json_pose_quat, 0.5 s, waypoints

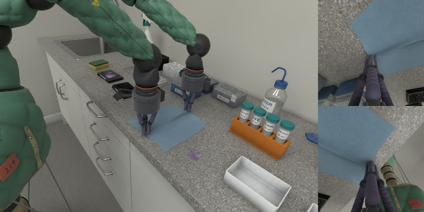R 516 138 930, 1 0 -100, 34 -94 0, 4. L 657 303 931, 0 0 -100, -65 -76 0, 4. Camera 593 -351 1335, -7 85 -53, 99 11 6
{"right": {"position": [0.516, 0.138, 0.930], "rotation": [0.001, -0.985, -0.171, -0.003], "gripper": 0.004}, "left": {"position": [0.657, 0.303, 0.931], "rotation": [0.001, 0.938, -0.345, 0.000], "gripper": 0.004}}

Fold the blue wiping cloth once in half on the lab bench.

{"right": {"position": [0.551, 0.108, 1.012], "rotation": [-0.001, -0.986, -0.169, 0.001], "gripper": 0.005}, "left": {"position": [0.691, 0.273, 1.012], "rotation": [0.000, 0.938, -0.346, 0.000], "gripper": 0.000}}
